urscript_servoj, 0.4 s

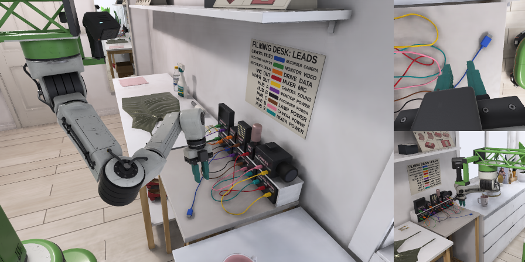R joints 75 68 -104 129 53 -106 136, 726 -161 917, 4 -28 -96, -99 -15 0, 27. Torso joints 461. Base. Camera 473 -799 1492, 30 82 -48, 94 -35 -1
servoj([1.3080, 1.1812, -1.8098, 2.2586, 0.9277, -1.8511, 2.3691])
rq_move(182)
set_torso([0.461])
set_base([0.000, 0.000, 0.0000])

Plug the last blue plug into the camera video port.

servoj([1.3467, 1.2350, -1.8734, 2.2463, 0.9870, -1.7878, 2.6069])
set_base([0.000, 0.000, -0.0001])
